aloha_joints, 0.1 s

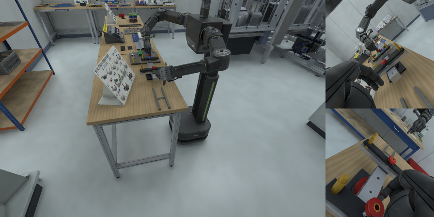R joints 99 57 -113 109 121 -48 -54, 444 -150 1027, -2 1 -100, 0 100 1, 16, tips 12 20 104, 12 58 105, 5 38 53, -9 35 47, -18 35 43. L joints 82 77 -91 82 147 -81 -95, 445 355 1070, -1 -34 -94, -1 94 -34, 52, tips 13 -7 105, 20 -71 106, 6 -72 105, -9 -34 55, -18 -33 50. Torso joints 806. Base. Camera 655 1177 1595, -19 -71 -67, -97 23 2
[1.423, 1.344, -1.583, 1.435, 2.566, -1.406, -1.650, 0.64, 0.013, -0.007, 0.105, 0.020, -0.071, 0.106, 0.006, -0.072, 0.105, -0.009, -0.034, 0.055, -0.018, -0.033, 0.050, 1.727, 0.989, -1.969, 1.909, 2.114, -0.830, -0.943, 0.19, 0.012, 0.020, 0.104, 0.012, 0.058, 0.105, 0.005, 0.038, 0.053, -0.009, 0.035, 0.047, -0.018, 0.035, 0.043, 0.806, 0.000, 0.000, 0.000]

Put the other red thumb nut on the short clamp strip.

[1.423, 1.344, -1.583, 1.435, 2.566, -1.406, -1.651, 0.65, 0.013, -0.007, 0.105, 0.020, -0.072, 0.106, 0.006, -0.072, 0.105, -0.009, -0.034, 0.056, -0.017, -0.033, 0.050, 1.727, 0.991, -1.969, 1.910, 2.113, -0.829, -0.944, 0.01, 0.014, 0.030, 0.102, 0.015, 0.048, 0.103, 0.005, 0.038, 0.053, -0.008, 0.035, 0.047, -0.018, 0.035, 0.043, 0.806, 0.000, 0.000, 0.000]
